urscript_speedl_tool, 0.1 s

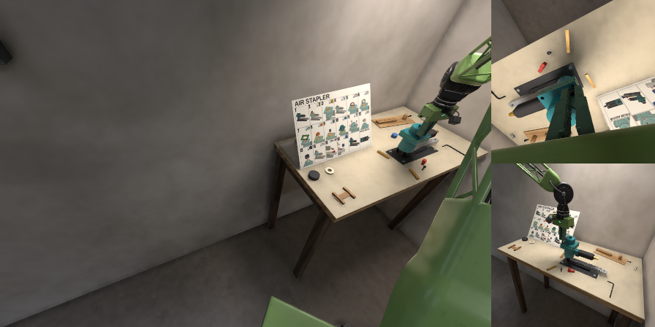R 720 538 702, 0 100 0, -97 0 -24, 9. Base. Head 23 45. Camera 692, 0 71 71, 100 0 0

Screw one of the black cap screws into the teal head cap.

speedl(in_tool([0.000, 0.000, 0.012, 0.00, 0.00, 0.00]), a=5)
rq_move(255)
set_base([0.000, 0.000, 0.00])
set_head([0.00, 0.00])
